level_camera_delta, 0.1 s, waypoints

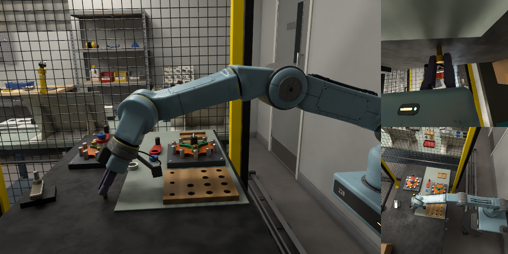R -202 294 559, -47 87 -17, 34 0 -94, 15. Base. Camera 318, -1 27 96, 100 3 0

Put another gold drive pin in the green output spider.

R501493500500500500486 B500500500
